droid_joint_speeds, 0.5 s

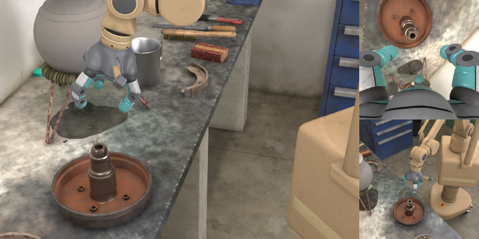R joints -57 32 128 1 73 12, 363 527 274, 14 26 -96, 68 67 28, 79, tips 0 -50 119, 43 25 119, -43 25 120. Torso joints 105. Camera -555 849 838, 74 -40 -55, -48 -87 -1

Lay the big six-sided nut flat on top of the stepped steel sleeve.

[0.00, -0.07, -0.01, 0.01, -0.07, 0.00, 0.40, 0.000, 0.000, 0.000, 0.000, 0.000, 0.000, 0.000, 0.000, 0.000, 0.000]
